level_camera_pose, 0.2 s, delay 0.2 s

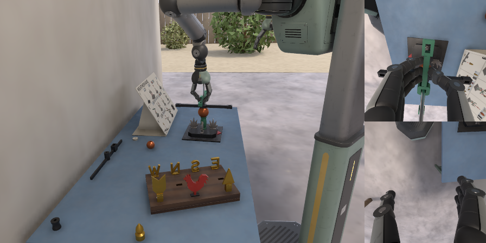R 488 176 1611, 0 100 0, -99 0 16, 126, tips 0 -75 145, 23 74 147, 0 74 147, -23 74 147. L 89 395 1315, 5 100 4, -98 4 19, 6, tips 0 13 144, 23 -10 146, 0 -11 146, -23 -11 147. Base. Camera 609, -1 36 93, 100 2 0
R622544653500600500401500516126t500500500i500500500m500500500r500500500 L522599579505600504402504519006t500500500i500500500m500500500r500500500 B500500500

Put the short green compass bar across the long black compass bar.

L522601579505600504402504519000t500478489i500513494m500512495r500515493
